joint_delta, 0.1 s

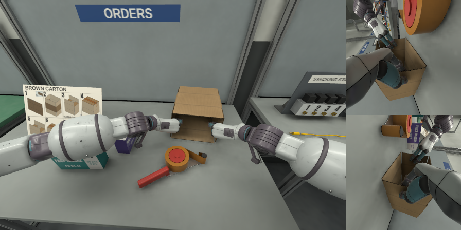R joints 70 66 -56 121 30 -27 -30, 751 -236 84, 86 -13 -50, 16 99 1, 0, tips 23 48 153, 32 66 154, 6 66 153. L joints 96 46 -82 111 36 -25 -33, 787 1 84, 85 -14 -50, 16 99 0, 0, tips 22 -47 153, 33 -64 155, 6 -66 154. Torso joints 381. Base. Head 0 38. Camera 239 0 563, 79 0 -62, 0 -100 0

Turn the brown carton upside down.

R544513483515571470480500t502526489i497482492m500493497 L544506480516556478498500t502472488i496518491m501508495 T501 B500500500 E501500
